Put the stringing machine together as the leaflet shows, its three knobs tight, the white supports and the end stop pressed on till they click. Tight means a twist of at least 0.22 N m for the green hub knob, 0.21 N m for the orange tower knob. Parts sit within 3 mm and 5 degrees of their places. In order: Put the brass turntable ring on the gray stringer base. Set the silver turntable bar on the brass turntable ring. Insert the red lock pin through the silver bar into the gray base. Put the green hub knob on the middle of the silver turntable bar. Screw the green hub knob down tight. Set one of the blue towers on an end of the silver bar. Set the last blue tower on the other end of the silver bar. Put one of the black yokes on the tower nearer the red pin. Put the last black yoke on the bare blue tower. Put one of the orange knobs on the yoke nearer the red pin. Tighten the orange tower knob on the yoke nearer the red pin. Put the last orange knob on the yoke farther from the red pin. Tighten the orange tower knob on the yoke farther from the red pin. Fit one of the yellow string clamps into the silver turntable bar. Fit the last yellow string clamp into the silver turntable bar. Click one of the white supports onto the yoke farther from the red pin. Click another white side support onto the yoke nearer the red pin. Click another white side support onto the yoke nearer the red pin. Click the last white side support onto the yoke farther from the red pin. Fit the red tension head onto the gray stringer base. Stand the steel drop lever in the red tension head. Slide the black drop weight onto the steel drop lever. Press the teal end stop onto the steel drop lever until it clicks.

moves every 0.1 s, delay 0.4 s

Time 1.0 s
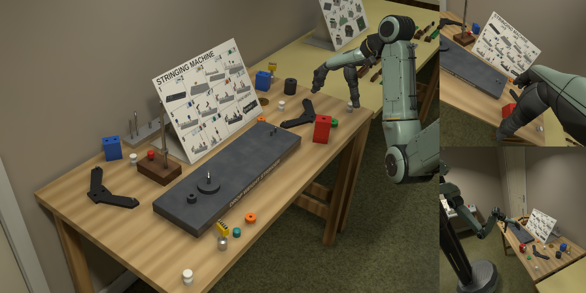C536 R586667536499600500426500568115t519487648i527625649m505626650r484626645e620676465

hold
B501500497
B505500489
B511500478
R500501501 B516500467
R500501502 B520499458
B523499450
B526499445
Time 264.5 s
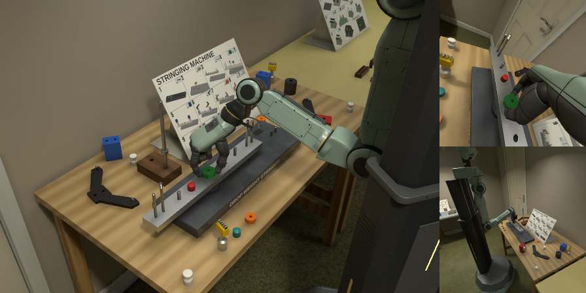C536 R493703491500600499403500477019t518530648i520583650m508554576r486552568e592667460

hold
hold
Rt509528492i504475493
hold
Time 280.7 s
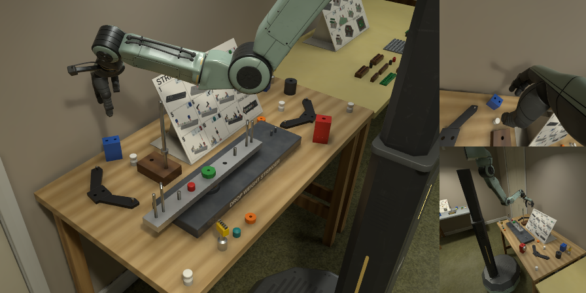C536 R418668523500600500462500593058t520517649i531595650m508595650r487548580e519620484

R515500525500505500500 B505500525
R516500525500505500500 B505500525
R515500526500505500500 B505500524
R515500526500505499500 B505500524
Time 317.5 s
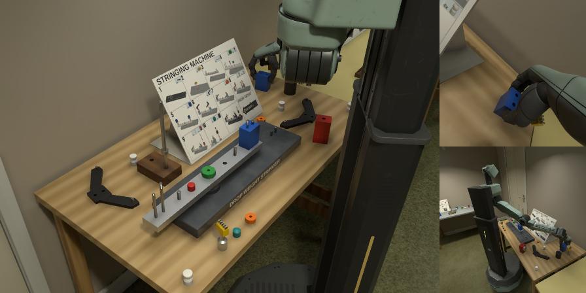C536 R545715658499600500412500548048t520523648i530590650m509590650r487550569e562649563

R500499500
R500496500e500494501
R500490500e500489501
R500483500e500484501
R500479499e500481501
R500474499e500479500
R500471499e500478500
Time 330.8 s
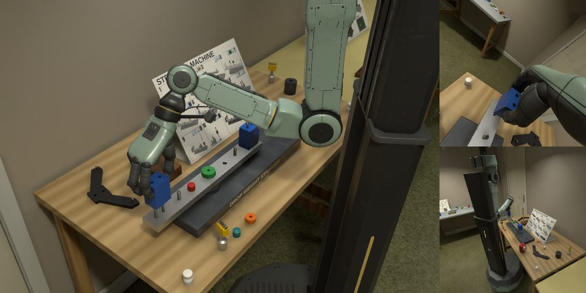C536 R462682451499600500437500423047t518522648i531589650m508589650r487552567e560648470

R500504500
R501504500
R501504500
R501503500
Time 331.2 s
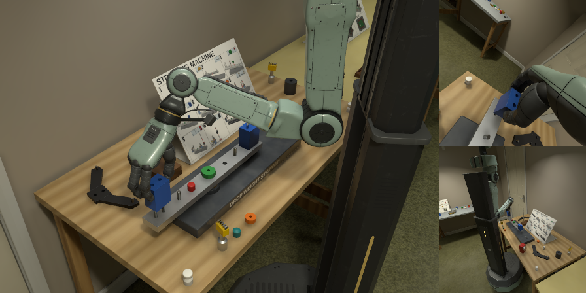C536 R462684451499600500437500423047t518522648i531589650m508589650r487552567e561648470

R501503500
R500504500
R500504500
R500504500
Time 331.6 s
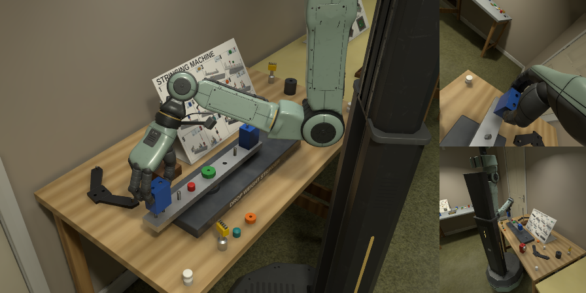C536 R462686451499600500437500423047t518522648i531589650m508589650r487552567e561648470

R501504500
R500504500
R500504500
R500504500
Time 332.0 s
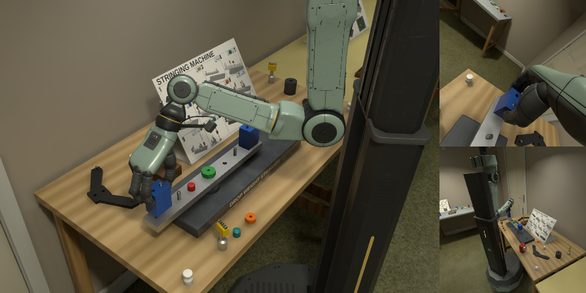C536 R462689451499600500437500423047t518522648i531589650m508589650r487552567e562648470

R501504500
R500504499
R500503499
R500503500
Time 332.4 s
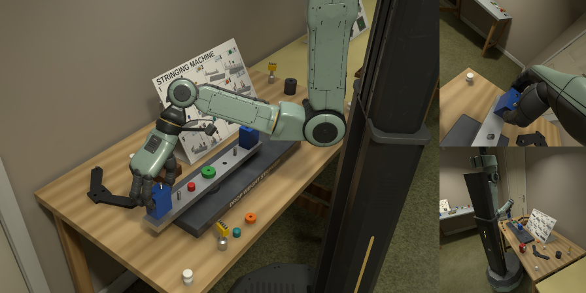C536 R462691451499600500437500423047t518522648i531589650m508589650r487552567e562648470

R500504500
R500503500
R500499500t504533492
hold
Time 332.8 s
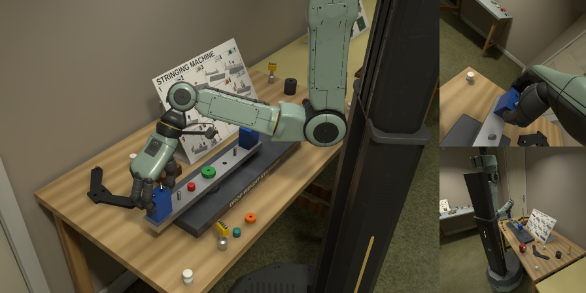C536 R462693451499600500437500423047t518522648i531589650m508589650r487552567e563648470

hold
hold
hold
hold
R500500500t504530493i499486497m499486495
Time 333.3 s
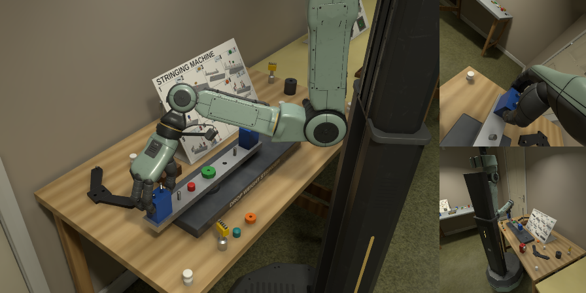C536 R462694451499600500437500423048t519522648i531589650m508589649r487552567e563648470

Rt502514498i499494499m500494498
Rt499500500i500501500m500500501
Rt500499500m500501500
hold
Rt500500499i500501500m500501500
Rt500499500i500502500m500502500
Rt500494500i500506500m500505500r500499502
Rt500491500i500508500m500508500r500498506
Rt500494500r500499506
Rr500499507
Rr500499506
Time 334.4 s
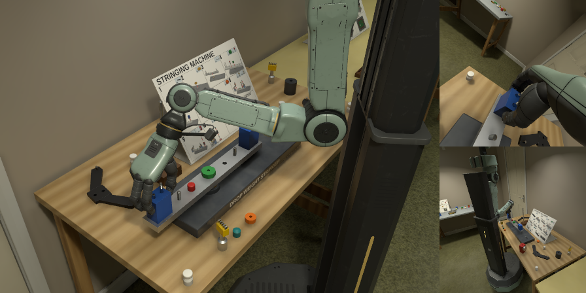C536 R462694451499600500437500423054t519519648i531592650m508593650r487552567e563648470

Rr500498505
Rt501501500
hold
hold
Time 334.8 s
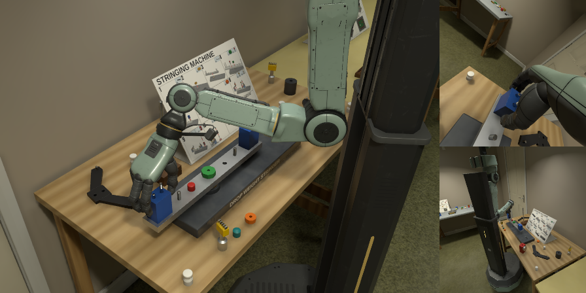C536 R462694451499600500437500423068t519512648i531599650m508600650r487550576e563648470

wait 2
R500497501
R500492501
R500485500499501500500
R500479500
R499474501500502500500
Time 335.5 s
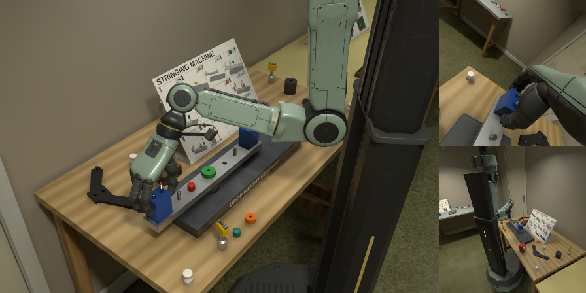C536 R462694451499600500437500423068t520512648i531599650m508600650r487548579e563648470

R497473502500505499500
R495477504499508499500
R492482506499511499500
R489489508500514500500
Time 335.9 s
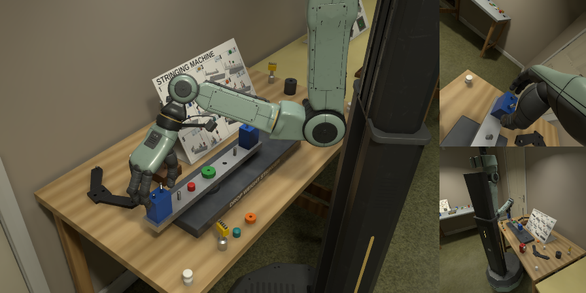C536 R462686452499600499436499424068t520512648i531599650m508600650r487548579e562648470

R487495509500517500500
R486497510500518500500
R486497511501519500500
R486497511501519500500
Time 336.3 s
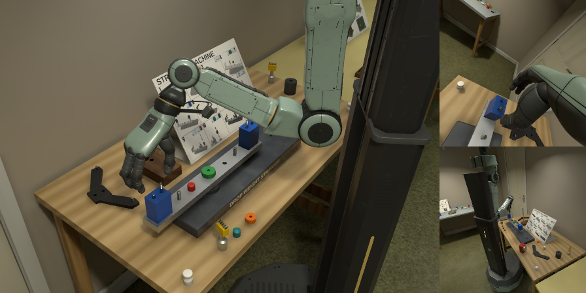C536 R459677454500600499425499433068t520512648i531599650m508600650r487548579e560648470

R487497510500519501500
R488499511500519501500
R488502511500518500500
R488503510500518500500
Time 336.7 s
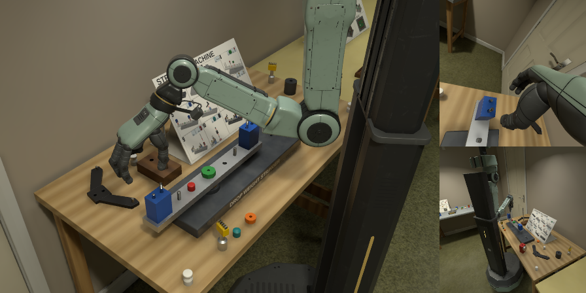C536 R453676458500600499410500457068t520512648i531599650m508600650r487548579e559648471

R488504509501519500500
R488505509501519500500
R488505508501518501500
R488505508500518501500
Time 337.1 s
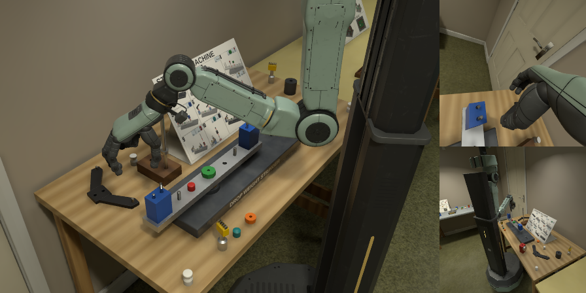C536 R448676463500600498401500484068t520512648i531599650m508600650r487548579e557648471

R489506509500519500500
R488506509501519500500
R488505508501519500500
R489505509500518500500
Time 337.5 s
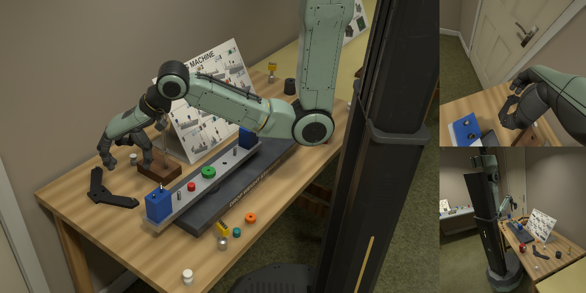C536 R442678467499600499401499513068t520512648i531599650m508600650r487548579e555649472

R489505509500518500500
R489506509500519500500
R489505509501519500500
R490506508501518500500
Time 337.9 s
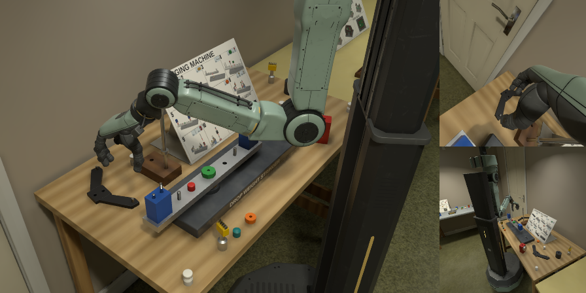C536 R437680471499600499409500541068t520512648i531599650m508600650r487548579e549649472

R490507507500518500500
R491508508500519500500
R491508508500519500500
R490508508500518500500
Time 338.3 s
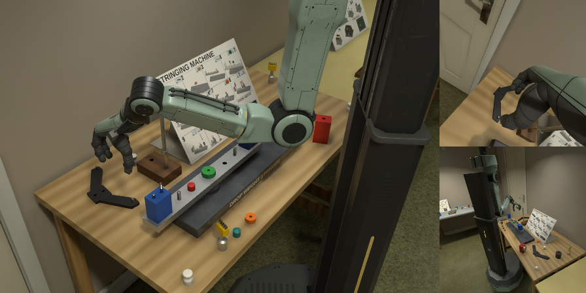C536 R432683475499600499424500565068t520512648i531599650m508600650r487548579e542649471

R490508509500518499500
R490508509501519499500
R490508508501519500500
R490508508500518500500
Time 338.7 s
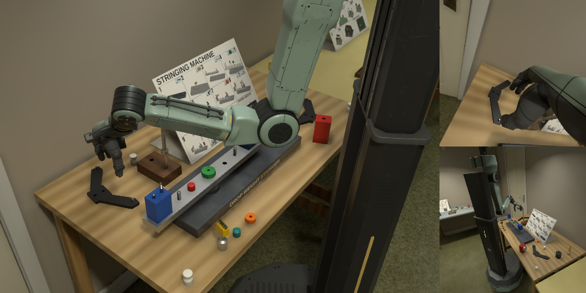C536 R428686478498600499446500584068t520512648i531599650m508600650r487548579e533648469

R490508508500518500500
R489508508500519500500
R489508507500519500500
R490507507500518500500
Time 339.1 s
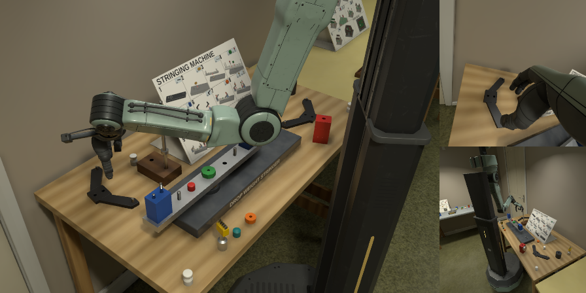C536 R423691483499600500476500597068t520512648i531599650m508600650r487548579e520645467

R492507506500518499500
R493506505500519499500
R493505505500519500500
R494504505500518500500
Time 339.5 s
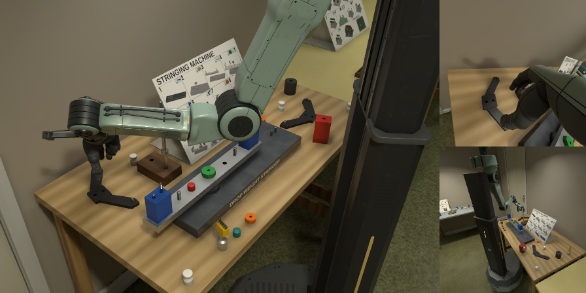C536 R418694486499600500504500600068t520512648i531599650m508600650r487548579e507640466

R494504505500518500500
R494504505500519500500
R494504505500519500500
R494504504500518500500
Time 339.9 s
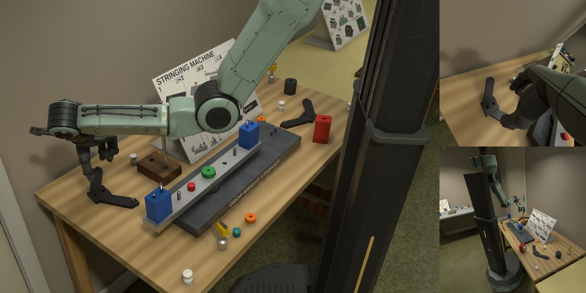C536 R416697488499600500530500596068t520512648i531599650m508600650r487548579e498636466

R494504504499517500500
R496503504499514500500
R497502503500511500500
R498502502500508500500
